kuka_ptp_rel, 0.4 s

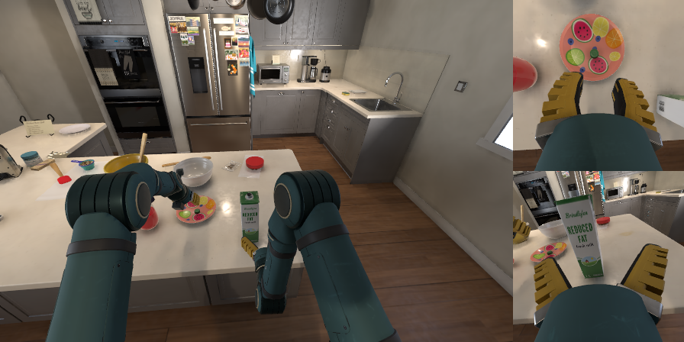R joints -21 62 -12 130 -164 98 173, 562 -68 148, 100 -1 0, -1 -100 0, 87. L joints -11 54 -26 75 20 21 151, 763 217 156, 53 -7 -84, -14 -99 0, 44. Torso joints 227. Camera 98 -8 730, 83 -7 -55, -8 -100 0

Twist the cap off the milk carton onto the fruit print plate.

L: PTP_REL {A1 -1.94, A2 -4.02, A3 -0.81, A4 5.42, A5 -0.22, A6 -1.18, A7 -0.29}
L: GRIP(42.2)
